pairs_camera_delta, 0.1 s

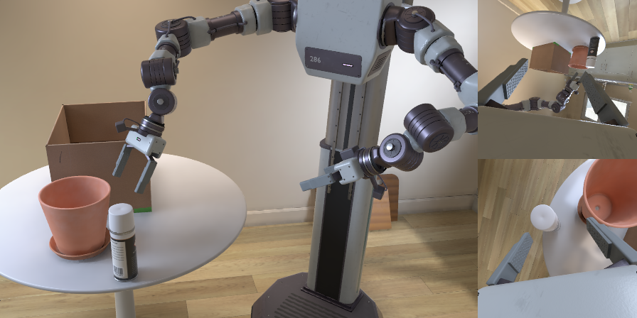R -292 56 1362, -41 91 8, -66 -36 66, 103. L 194 47 1256, -68 27 68, -62 28 -73, 104. Camera 905, 3 -91 -42

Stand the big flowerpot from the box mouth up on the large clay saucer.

R: position x=+3 y=+11 z=-22 rotation rx=+1.9 ry=-3.6 rz=-5.1 | L: position x=+0 y=+0 z=+0
